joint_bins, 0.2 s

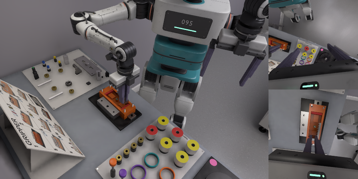R joints 83 45 -83 109 86 -93 3, 432 -187 942, 0 0 -100, -87 50 0, 12. L joints 134 37 -107 99 -54 96 -121, 407 167 1174, 0 0 -100, 0 100 0, 128. Torso joints 387. Base. Camera 1012 -13 1613, -69 -15 -71, -29 95 8

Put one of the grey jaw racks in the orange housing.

127 129 127 128 127 129 127 0 128 128 128 128 128 128 128 255 128 128 128 128
